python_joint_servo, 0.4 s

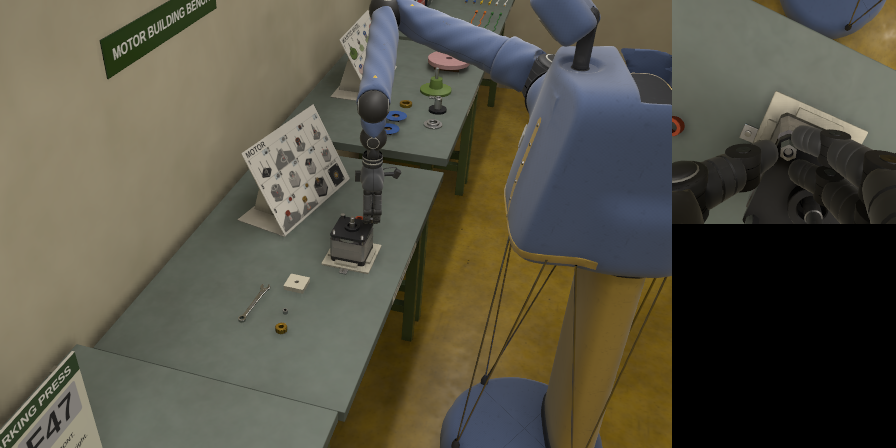R joints 104 33 -114 130 -70 -2 84, 559 -114 131, 1 0 -100, -17 99 0, 9, tips 0 -16 177, 15 15 178, -15 15 178. Torso joints 752. Base. Camera 417 1676 1319, 11 -82 -56, -99 -14 0
arm.servo_j([1.807, 0.577, -1.987, 2.265, -1.230, -0.036, 1.471])
arm.gripper.move(0.009)
arm.move_thumb(0.000, -0.016, 0.177)
arm.move_index(0.015, 0.015, 0.178)
arm.move_middle(-0.015, 0.015, 0.178)
torso.move(0.752)
base.move(0.000, 0.000, 0.000)

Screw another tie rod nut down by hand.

arm.servo_j([1.829, 0.565, -2.012, 2.263, -1.207, -0.033, 0.697])
arm.move_thumb(0.000, -0.017, 0.177)
arm.move_index(0.015, 0.016, 0.178)
arm.move_middle(-0.015, 0.015, 0.179)
torso.move(0.750)
